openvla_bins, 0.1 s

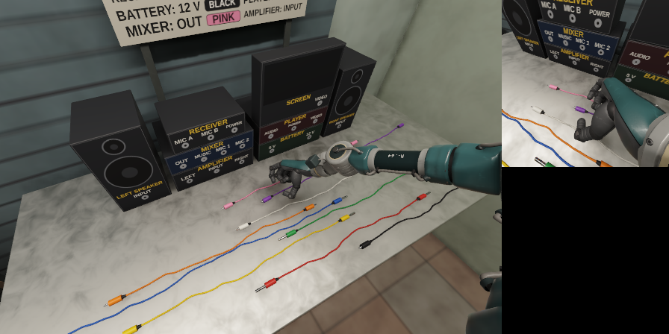R 83 68 703, -44 79 43, -55 -62 56, 28, tips 17 16 108, 16 75 107, 6 44 75, -10 40 67, -21 39 60. Base. Camera 650, 0 -67 -74

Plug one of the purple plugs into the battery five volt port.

124 125 135 128 128 128 66 128 126 128 128 130 128 128 128 128 128 128 128 128 128 128 128 128 128
